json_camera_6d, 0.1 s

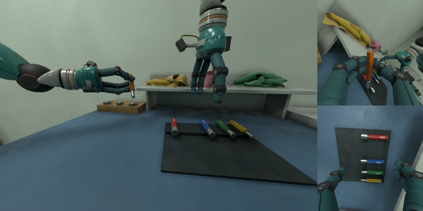R 126 -36 286, 0 97 24, 0 -24 97, 111, tips 0 -65 145, 12 63 147, -12 63 147. L -100 -84 366, 92 -6 38, 31 -50 -81, 8, tips 0 12 145, 12 -13 146, -12 -13 146. Base. Head 24 14. Camera 1015, 0 -97 -25
{"right": {"position": [0.126, -0.036, 0.286], "rotation": [-1.000, 0.002, 0.002, 0.001, -0.242, 0.970], "gripper": 0.111, "thumb": [0.000, -0.065, 0.145], "index": [0.012, 0.063, 0.147], "middle": [-0.012, 0.063, 0.147]}, "left": {"position": [-0.100, -0.084, 0.366], "rotation": [-0.235, -0.866, 0.441, 0.306, -0.497, -0.812], "gripper": 0.008, "thumb": [0.000, 0.012, 0.145], "index": [0.012, -0.013, 0.146], "middle": [-0.012, -0.013, 0.146]}, "base": [0.000, 0.000, 0.000], "head": [0.420, 0.248]}

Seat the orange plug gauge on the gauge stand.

{"right": {"position": [0.130, -0.026, 0.288], "rotation": [-0.999, -0.006, 0.035, 0.036, -0.247, 0.968], "gripper": 0.111, "thumb": [0.000, -0.065, 0.145], "index": [0.012, 0.064, 0.147], "middle": [-0.012, 0.065, 0.147]}, "left": {"position": [-0.119, -0.087, 0.384], "rotation": [-0.220, -0.924, 0.311, 0.371, -0.374, -0.850], "gripper": 0.000, "thumb": [0.000, -0.012, 0.131], "index": [0.012, 0.006, 0.138], "middle": [-0.012, 0.007, 0.137]}, "base": [0.000, 0.000, 0.000], "head": [0.420, 0.248]}
